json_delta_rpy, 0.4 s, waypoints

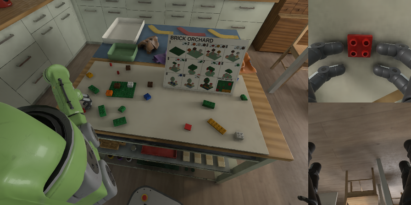R 306 -527 824, 3 -21 -98, 99 12 0, 126, tips 18 -74 147, 18 74 147, -18 74 147, -18 -74 147. L 349 583 867, 0 0 -100, -88 48 0, 42, tips 18 29 130, 18 -29 130, -18 -29 130, -18 29 130. Base. Head 24 52. Camera 101 31 1508, 56 25 -79, 40 -92 0

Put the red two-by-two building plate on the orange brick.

{"right": {"position": {"x": 0.3, "y": 0.1, "z": 0.0}, "rotation": {"roll": 0.1, "pitch": 0.0, "yaw": 0.0}, "index": {"index_x": 0.0, "index_y": -0.1, "index_z": 0.0}, "middle": {"middle_x": 0.0, "middle_y": -0.1, "middle_z": 0.0}, "ring": {"ring_x": 0.0, "ring_y": 0.1, "ring_z": 0.0}}, "left": {"position": {"x": -0.2, "y": 0.0, "z": -0.1}, "grip": 0.15, "thumb": {"thumb_x": 0.0, "thumb_y": -10.0, "thumb_z": 0.0}, "index": {"index_x": 0.0, "index_y": 9.0, "index_z": 0.1}, "middle": {"middle_x": 0.0, "middle_y": 9.0, "middle_z": 0.1}, "ring": {"ring_x": 0.0, "ring_y": -9.0, "ring_z": 0.1}}, "base": {"forward": 0.0, "left": 0.2, "turn_left": 0.0}, "head": {"pan": 0.1, "tilt": 0.0}}
